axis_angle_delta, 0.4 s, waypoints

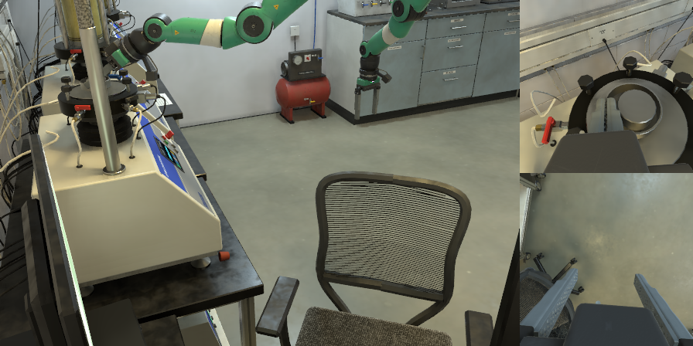R 361 -253 988, 0 0 -100, 0 -100 0, 80. L 426 716 1286, 53 63 -57, 77 -64 0, 1. Base. Camera -853 1049 1653, 74 -49 -46, -57 -82 -3

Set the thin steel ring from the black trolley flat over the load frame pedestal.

right position: 0.0 0.0 0.0
left position: 0.0 0.0 -0.7; gripper: 0.0
base: 0.0 0.0 0.0
